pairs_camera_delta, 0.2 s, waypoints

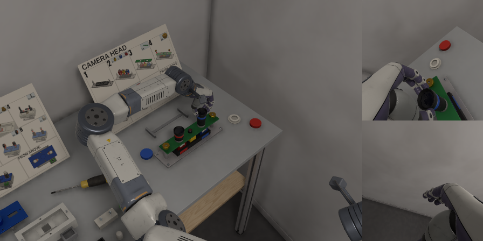R 434 290 868, 0 70 72, 95 -21 21, 96, tips 15 -12 123, 21 106 124, 4 106 125, -13 107 122, -28 104 102. L 75 -36 1380, -1 69 72, -76 47 -46, 33, tips 16 -22 124, 24 -70 126, 6 -68 126, -10 -43 56, -22 -42 51. Base. Camera 1097, 0 -70 -72

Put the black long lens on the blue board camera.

R: position x=+1 y=+0 z=-1 | L: position x=+1 y=+1 z=-2 rotation rx=-0.6 ry=+17.1 rz=+17.6 grip=-15 thumb thumb_x=+2 thumb_y=-12 thumb_z=-2 index index_x=-1 index_y=+8 index_z=-2 middle middle_x=+0 middle_y=+7 middle_z=-3 ring ring_x=+0 ring_y=+1 ring_z=+0 little little_x=+0 little_y=+0 little_z=+0 | base forward=+0 left=+0 turn_left=+0.0
